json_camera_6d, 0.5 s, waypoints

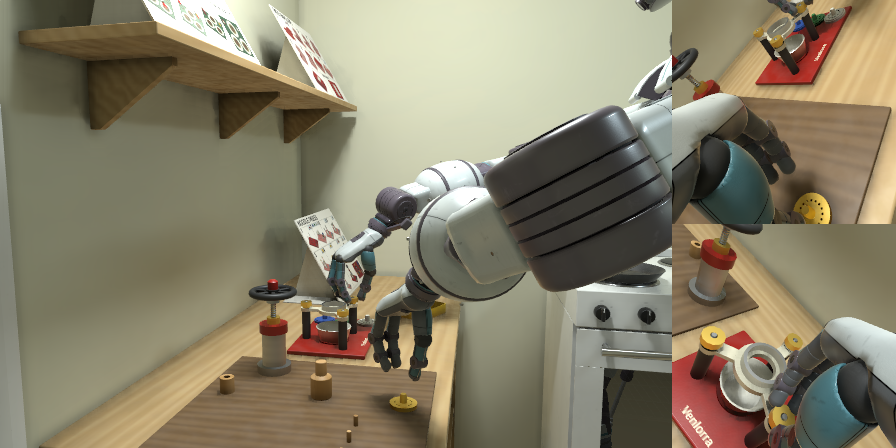R 44 178 1399, 1 99 11, -99 3 -16, 18, tips 19 39 153, 34 76 155, 10 79 154. L 120 253 999, 0 99 11, 59 9 -80, 40, tips 21 -28 153, 34 -88 154, 9 -88 154. Base. Camera 457, -1 -99 -12
{"right": {"position": [0.044, 0.178, 1.399], "rotation": [0.162, 0.108, -0.981, -0.987, 0.026, -0.160], "gripper": 0.018, "thumb": [0.019, 0.039, 0.153], "index": [0.034, 0.076, 0.155], "middle": [0.010, 0.079, 0.154]}, "left": {"position": [0.120, 0.253, 0.999], "rotation": [0.806, -0.066, 0.588, 0.592, 0.090, -0.801], "gripper": 0.040, "thumb": [0.021, -0.028, 0.153], "index": [0.034, -0.088, 0.154], "middle": [0.009, -0.088, 0.154]}, "base": [0.000, 0.000, 0.000]}

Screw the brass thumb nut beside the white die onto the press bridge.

{"right": {"position": [0.044, 0.178, 1.400], "rotation": [-0.008, 0.116, -0.993, -1.000, 0.009, 0.009], "gripper": 0.002, "thumb": [0.025, 0.053, 0.149], "index": [0.032, 0.069, 0.153], "middle": [0.009, 0.071, 0.152]}, "left": {"position": [0.120, 0.253, 1.000], "rotation": [0.806, -0.066, 0.588, 0.592, 0.089, -0.801], "gripper": 0.040, "thumb": [0.021, -0.028, 0.153], "index": [0.034, -0.087, 0.154], "middle": [0.009, -0.088, 0.154]}, "base": [0.000, 0.000, 0.000]}
